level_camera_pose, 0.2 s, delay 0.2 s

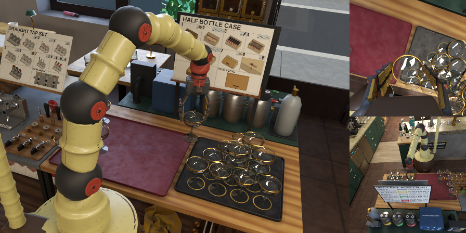R 127 691 1082, -1 100 0, 100 1 2, 89. Camera 944, 4 54 84, 100 -7 0
R532673521499600500600501502089

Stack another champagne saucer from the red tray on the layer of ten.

R555671511500600499596500529083
